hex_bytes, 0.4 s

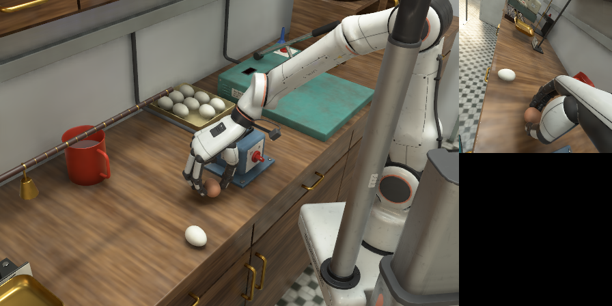R 2 853 1028, 0 100 0, -94 0 -34, 36, tips 22 37 177, 33 94 178, 9 95 178, -14 58 81, -31 58 74. Camera 1756, 3 59 81, 100 -6 0

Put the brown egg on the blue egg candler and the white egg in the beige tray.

7C07C15A180C8058F8D758008008008008008008008008008058157FD7FB80C7F9
